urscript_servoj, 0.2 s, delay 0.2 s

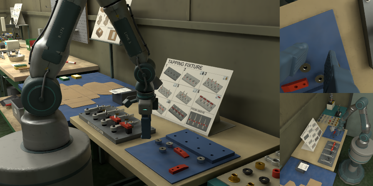R joints 23 18 138 23 23 -1, 383 -107 76, 10 12 -99, 67 73 15, 33. Torso joints 225. Base. Camera -344 -984 560, 60 75 -28, 78 -63 -3
servoj([0.3962, 0.3192, 2.4056, 0.3938, 0.3948, -0.0143])
rq_move(162)
set_torso([0.225])
set_base([0.000, 0.000, 0.0000])

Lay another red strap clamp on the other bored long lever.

servoj([0.6504, 0.4272, 2.2599, 0.2811, 0.5158, -0.5550])
set_base([0.000, 0.000, -0.0001])
